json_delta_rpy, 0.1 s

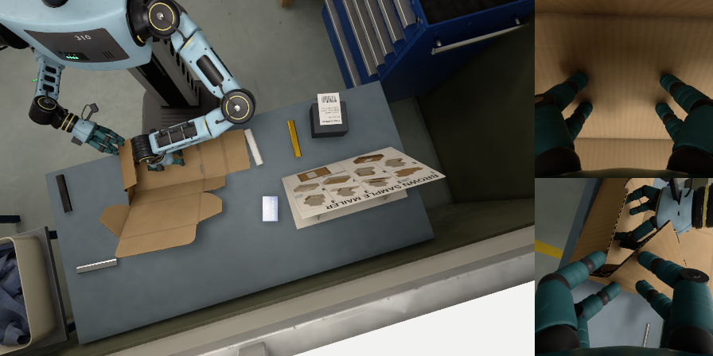R 321 -25 102, 38 74 -56, 47 36 80, 32, tips 19 -26 131, 19 22 131, -19 21 131, -19 -11 126. L 364 122 17, -1 0 -100, -19 98 0, 75, tips 18 46 131, 19 -45 132, -19 -46 131, -19 46 131. Base. Camera 570 475 1110, -13 0 -99, 2 100 0

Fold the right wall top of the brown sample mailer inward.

{"right": {"position": {"x": 0.0, "y": -1.0, "z": -0.1}, "rotation": {"roll": 0.2, "pitch": 0.1, "yaw": -0.1}, "grip": 0.14, "thumb": {"thumb_x": 0.1, "thumb_y": -2.7, "thumb_z": 1.0}, "index": {"index_x": 0.0, "index_y": 2.5, "index_z": 1.0}, "middle": {"middle_x": 0.0, "middle_y": 2.2, "middle_z": 0.9}, "ring": {"ring_x": 0.0, "ring_y": 2.1, "ring_z": -0.9}}, "left": {"grip": 0.68}}
